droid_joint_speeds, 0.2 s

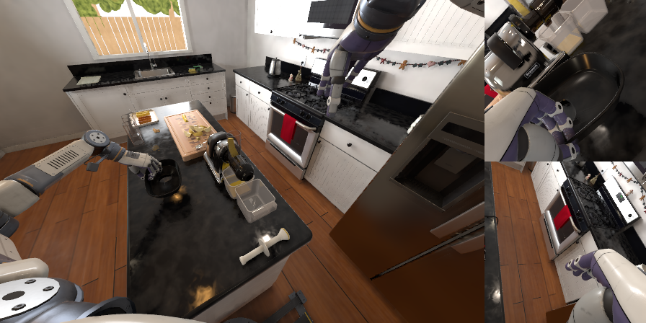R joints 123 31 -81 99 88 -97 68, 515 -79 477, 0 0 -100, 100 0 0, 96, tips 15 -12 123, 21 106 124, 4 106 125, -13 107 122, -28 104 102. L joints 38 74 -40 71 118 -75 -79, 496 510 98, 2 -5 -100, -46 89 -5, 0, tips 16 -35 125, 22 -48 118, 5 -48 114, -12 -81 122, -28 -83 109. Torso joints 831. Base. Camera 132 20 610, 73 17 -67, 23 -97 0

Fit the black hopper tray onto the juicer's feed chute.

[0.00, 0.00, 0.00, 0.00, 0.00, 0.00, 0.00, 0.00, 0.000, 0.000, 0.000, 0.000, 0.000, 0.000, 0.000, 0.000, 0.000, 0.000, 0.000, 0.000, 0.000, 0.000, 0.000, 0.25, 0.15, 0.19, 0.31, 0.02, -0.19, 0.43, 1.00, -0.006, -0.028, -0.015, 0.000, 0.000, 0.000, 0.000, 0.000, 0.000, 0.000, 0.000, 0.000, 0.000, 0.000, 0.000, 0.000, 0.000, 0.000, 0.00]
